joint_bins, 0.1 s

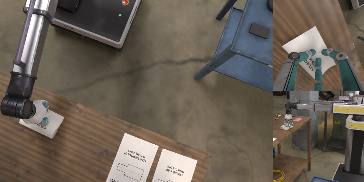R joints 80 178 178 2 -86 -106, 201 -799 132, 4 -6 -100, 90 44 1, 20, tips 0 -18 147, 16 9 147, -16 9 147. Torso joints 686. Camera 559 -707 1263, -4 12 -99, 93 36 1

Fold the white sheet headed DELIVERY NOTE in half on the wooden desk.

127 125 125 124 134 130 37 128 128 128 128 128 128 128 128 128 128
